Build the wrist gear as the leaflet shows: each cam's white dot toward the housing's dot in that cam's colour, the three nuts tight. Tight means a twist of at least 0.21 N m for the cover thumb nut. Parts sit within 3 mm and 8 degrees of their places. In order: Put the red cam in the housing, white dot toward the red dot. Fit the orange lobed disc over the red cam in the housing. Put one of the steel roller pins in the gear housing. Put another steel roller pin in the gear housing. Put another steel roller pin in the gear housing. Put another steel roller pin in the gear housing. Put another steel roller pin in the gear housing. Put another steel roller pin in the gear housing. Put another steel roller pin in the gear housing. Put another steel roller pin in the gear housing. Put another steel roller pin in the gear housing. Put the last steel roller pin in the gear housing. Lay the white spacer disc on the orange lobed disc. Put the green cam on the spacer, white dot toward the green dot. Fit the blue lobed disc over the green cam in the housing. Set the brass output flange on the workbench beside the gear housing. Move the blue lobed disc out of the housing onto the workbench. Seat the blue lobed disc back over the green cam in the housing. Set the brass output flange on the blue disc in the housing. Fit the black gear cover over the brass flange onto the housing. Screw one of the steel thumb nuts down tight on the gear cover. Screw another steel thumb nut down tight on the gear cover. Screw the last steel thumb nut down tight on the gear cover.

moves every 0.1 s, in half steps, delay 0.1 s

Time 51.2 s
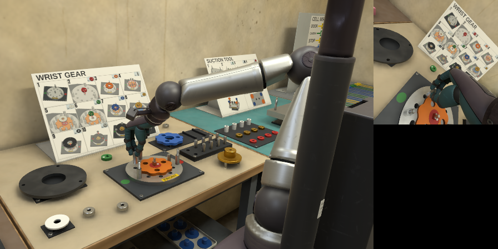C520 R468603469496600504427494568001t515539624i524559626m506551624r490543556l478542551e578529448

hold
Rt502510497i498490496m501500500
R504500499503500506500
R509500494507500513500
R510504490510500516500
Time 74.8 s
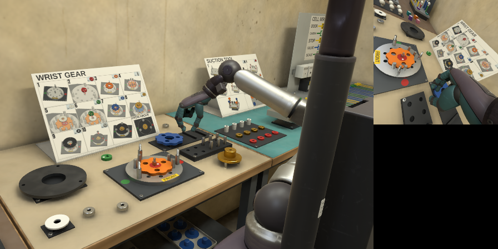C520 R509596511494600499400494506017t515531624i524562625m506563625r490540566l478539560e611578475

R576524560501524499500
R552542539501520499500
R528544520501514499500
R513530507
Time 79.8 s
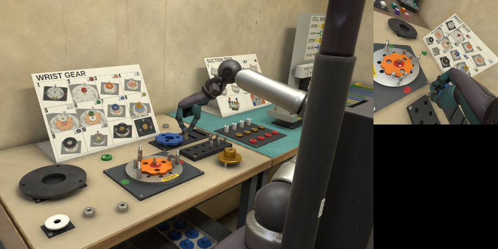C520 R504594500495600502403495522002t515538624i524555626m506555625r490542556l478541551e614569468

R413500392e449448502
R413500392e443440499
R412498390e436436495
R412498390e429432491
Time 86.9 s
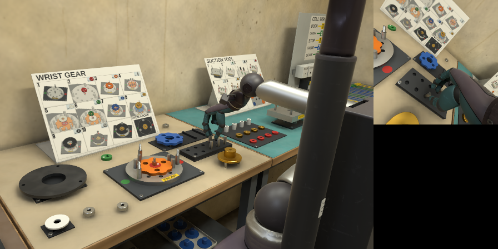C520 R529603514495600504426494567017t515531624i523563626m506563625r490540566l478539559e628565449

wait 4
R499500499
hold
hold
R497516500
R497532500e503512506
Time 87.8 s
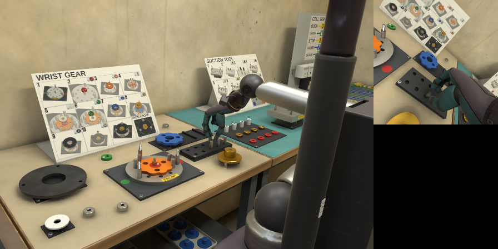C520 R529604514495600504426494567017t515531624i523563626m506563625r490540566l478539559e628565449

R497538500e504516507
R499532499
hold
hold
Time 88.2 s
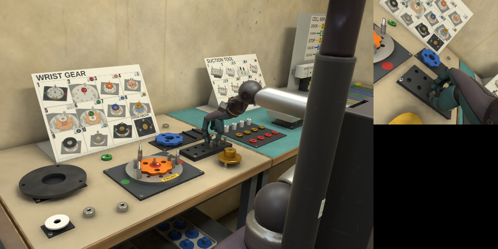C520 R528609514495600504426494567017t515531624i523563626m506563625r490540566l478539559e628567450

hold
hold
R499500499t500505500i500494500m500495500
hold
Ri500493499m500495500
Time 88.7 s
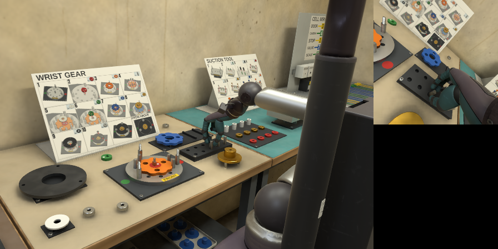C520 R529610514495600504426494567013t515533624i523560626m506560625r490540566l478539559e628567450

Rt500504500i500493499m500495500
Rt501500500i500494500m500495500
Ri500500499m500495500
Rt501504499i499499499m500499499
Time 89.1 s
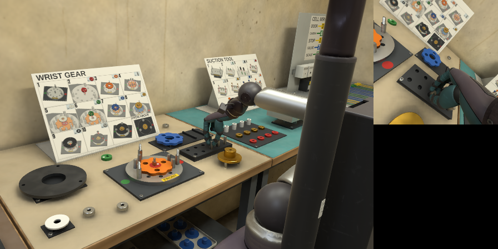C520 R528610514495600504426494567005t515534625i524554626m506555626r490540566l478539559e628567450

Rt501510497i499498498m500499498r500500499l501501499
Rt501514496i499495499m500498498r500500497l501501497
Rt500509497
Rr500500497
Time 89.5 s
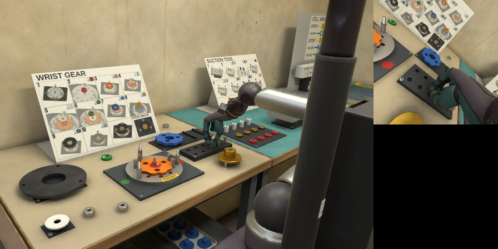C520 R528610514495600504426494567003t515537624i524555626m506556625r490540564l479540557e628567450

Ri499494498m500496498r500500497l500500498
Rl500500498
Rt501509498r500500497l500500498
Rr500500497l500501498
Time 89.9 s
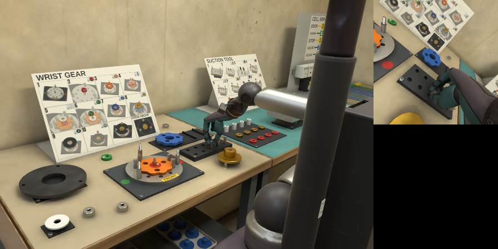C520 R528610514495600504426494567003t515536624i524554626m506555625r491540561l479540555e628567450

Rl500501498
Rr500501497l500501498
R501490499
R501472499
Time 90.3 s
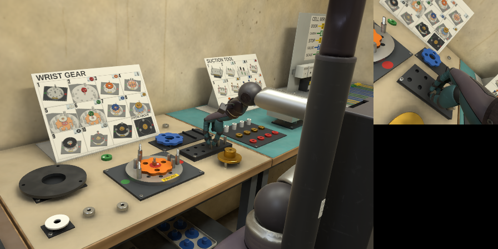C520 R528610514495600504426494567003t515537624i524554626m506555625r491541557l479541552e628567450

R499446496t501509497r499501499l500501499
R496422493
R483412477e483468494
R466416452r500502499e480462491
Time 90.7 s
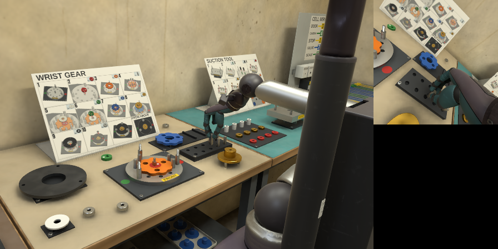C520 R528601514495600504426494567003t515537624i524554626m506555625r490542556l478542551e627565449

R447438426
R434464407
R427486395
R425496392e469450480
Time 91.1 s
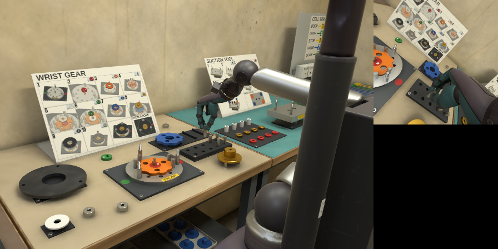C520 R520591502495600504426494567003t515537624i524554626m506555625r490543556l478542551e624557446

R423500390e466462500
R422500389t501510497i498494498m499495498e462470515
R423500390t501511496i498494497e455464514
R423498390e448452501
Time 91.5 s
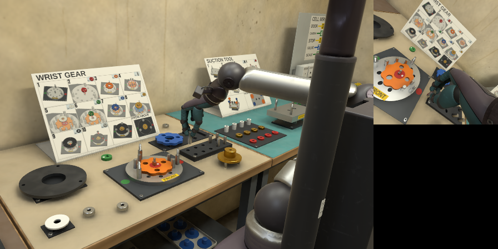C520 R507591484496600504426494567003t515537624i524554626m506555625r490543556l478542551e618550445

R423500390e439444490
R423502390e432450502
R432516402e435460514
R446538422e443466511
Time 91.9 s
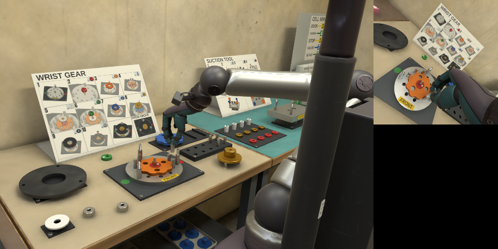C520 R494591466496600505426494567002t514537624i524555625m505555625r490543556l478542551e609542445

R465558447e455472500
R482564470
R493552487
R499530496
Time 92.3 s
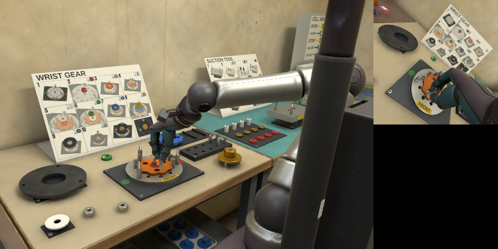C520 R488600457496600504426494567002t514537624i524555625m505555625r490543556l478542551e600536446

R501514499
hold
hold
hold
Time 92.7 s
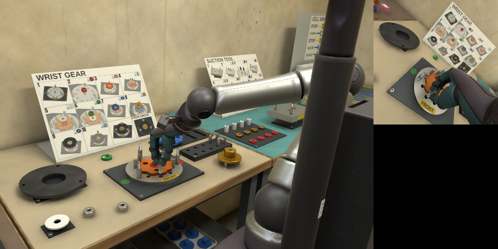C520 R488603457495600504426494567002t514537624i524555625m505555625r490543556l478542551e599536445

hold
hold
hold
R501498501
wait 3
R501500499
R504500496503500503500
R506502494507500504500
R506506494
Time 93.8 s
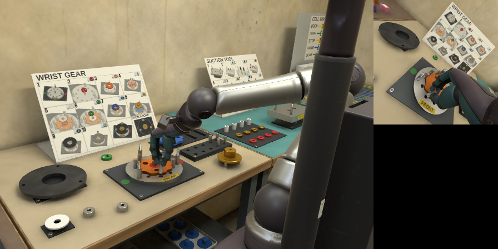C520 R488603457495600505426493567002t514537624i524555625m505555625r490543556l478542551e600536445

R503510497
R501512499501500501500
R500514500
R500514500
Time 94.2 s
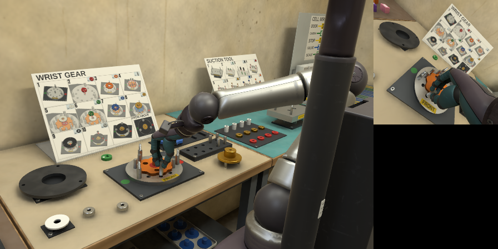C520 R489605457493600507426490567002t514537624i524555625m505555625r490543556l478542551e600536444

R500514500
R501512499
R501512499
R501514499
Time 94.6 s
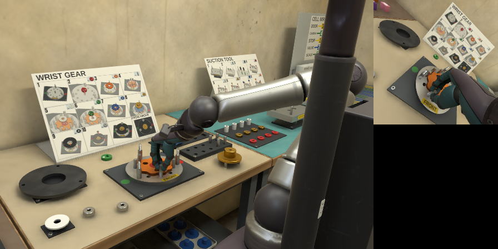C520 R488607457493600507426490567002t514537624i524555625m505555625r490543556l478542551e599535443

R500514500t501510497i498492497
hold
hold
hold
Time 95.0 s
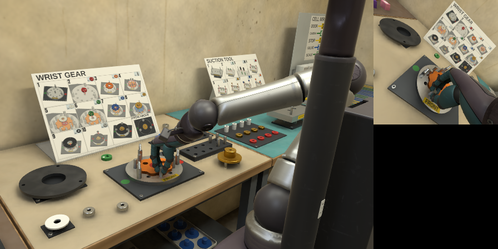C520 R488609457493600507426490567002t514537624i524554625m505555625r490543556l478542551e599534443

Rt501508497i499495498m500497498
Rt500503499i500498499m500499499
Rt500499500i500501500m500501500
Rt500497500i500503500m500503500
Rt500495500i500505500m500505500
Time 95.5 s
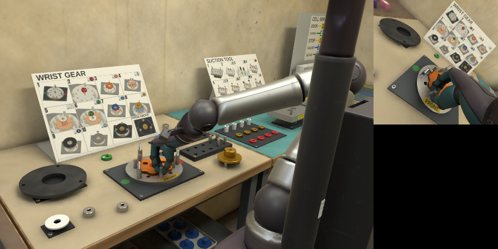C520 R488609457493600507426490567005t514536624i524556625m505556625r490543556l478542551e599534443

hold
Rt500498500i500504500m500504500
Rt501499500r500499502l500500503
Ri500502500r500498506l501498505
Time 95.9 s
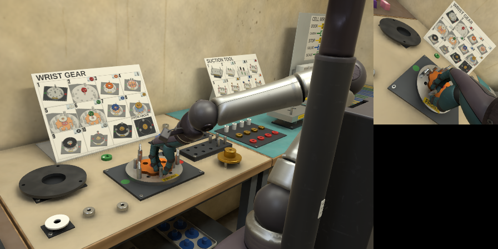C520 R488609457493600507426490567014t514532624i524560625m505561625r490543556l478542551e599534443

Rm501501500r500498504l501497505
R503494500r500498506l501498504
R503480500r500499505l500500503
R504460504l500500503
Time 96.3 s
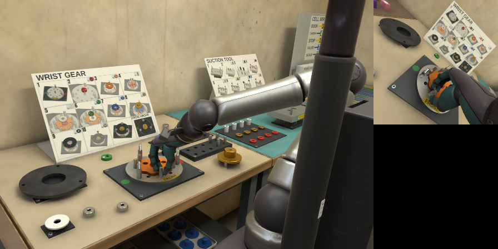C520 R489609457493600507426490567015t515532624i524562625m506562625r490540562l479539557e599534443

R514440520500502500500
R532432541r500500501
R553448571499504499500r500500501
R571470593499504499500
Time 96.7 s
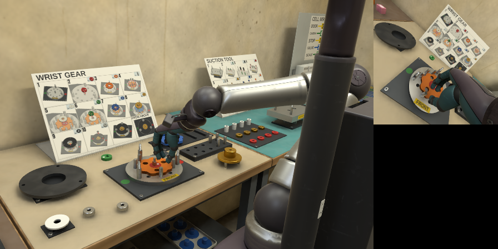C520 R491600461493599508427490568015t515532624i524562625m506562625r490540565l479539559e603538445

R581490608499504499500
R585498612499504499500
R587500614499504499500
R587500614499506499500
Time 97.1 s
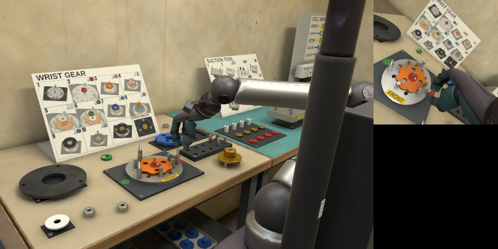C520 R504597478494600506429491569015t515532624i524562625m506562625r490540566l479539559e616549447

R587500614
R585500615499504499500e541558505
R585500615499504499500e532556510
R584502614499504499500e527552513
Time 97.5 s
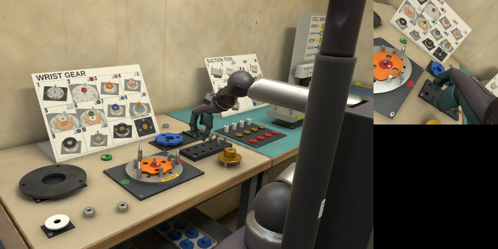C520 R519597498495600505430492571015t515532624i524562625m506562625r490540566l479539559e625559447

R582504610499504499500e521544513
R577508601500504497500e517540514
R560526578500504497500
R539540554
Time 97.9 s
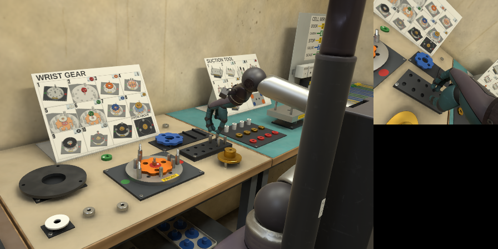C520 R532598516495600504432494573015t515532624i524562625m506562625r490540566l479539559e629568450

R521536527
R508520511
hold
hold
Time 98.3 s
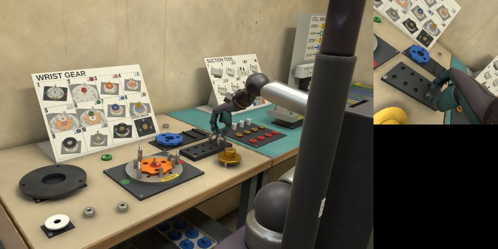C520 R536604521496600504432494573015t515532624i524562625m506562625r490540566l479539559e630571451

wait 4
R497498497
hold
hold
hold
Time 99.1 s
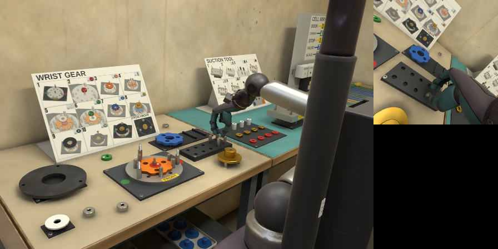C520 R536604521496600504432494573015t515532624i524562625m506562625r490540566l479539559e630571451

hold
R500516497
R500532497
R499538499
R499532499e506516503
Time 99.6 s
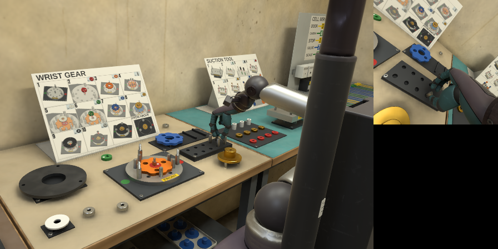C520 R536607521496600504432494573015t515532624i524562625m506562625r490540566l479539559e630572451

R499520499
hold
hold
hold
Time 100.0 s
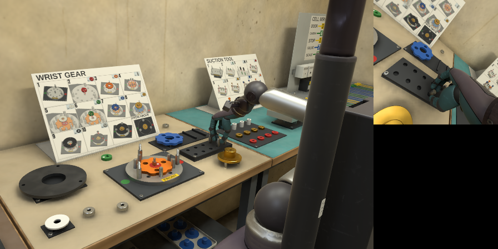C520 R536610521496600504432494573015t515532624i524562625m506562625r490540566l479539559e631574451

hold
Rt500503500i500496500m500496500
hold
Rt500503500i500496500m500496500
Rt500503500i500496500m500496500
Rt500503500i500496500m500496500
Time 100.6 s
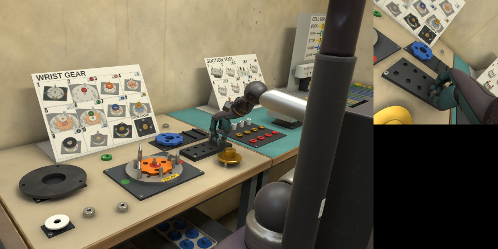C520 R536610521496600504432494573009t515534624i524558625m506558625r490540566l479539559e631574451

Rt500503500i499495500m500496500
Rt500498500i499500500m500498500
Rt501504499i499498499m500499499
Rt501509497i499496498m500498498r500500497l500500498
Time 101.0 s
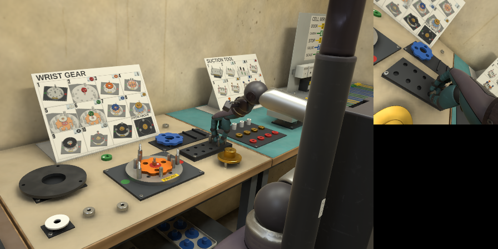C520 R536610521496600504432494573006t515535624i524556626m507555625r490540566l479539559e631574451

Rt501514496i499494498m499497498l501500497
Rt501512496m499496498r500500497
Rr500500497l501501497
R499496499i498493497m500495498r500500497
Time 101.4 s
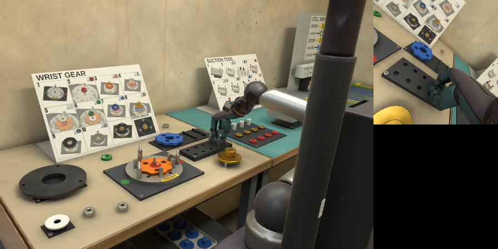C520 R536610521496600504432494573003t515538624i524556626m506555624r490540563l479539557e631574451

R499480499500502500500t501509497l500500498
R496462496r500500497l500500498
R480448483500508500500
R458444469500512500500e475448497
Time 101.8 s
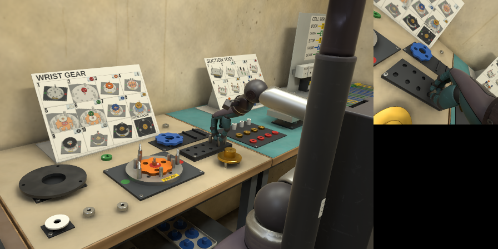C520 R536608521496600504433494574002t515538624i524556625m506554624r490540560l479540554e630572451

R431458450500516500500r500501498l500501498e462434498
R410476434500518500500e450424501
R397490424500518500500e436416501
R392496421500520500500m500496499r499501499l500501499e426412502
